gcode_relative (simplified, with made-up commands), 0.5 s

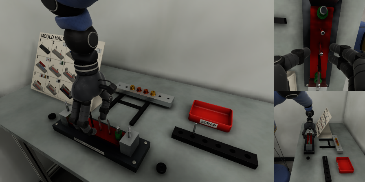R 582 -125 81, -3 0 -100, -100 0 3, 44, tips 0 -33 175, 15 33 177, -15 34 177. Base. Camera 319 -420 435, 74 40 -54, 47 -88 -1

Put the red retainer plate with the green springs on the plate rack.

G91 G1 X-0.6 Y1.7 Z-26.0 A-0.1 B0.3 C0.1 S57.0
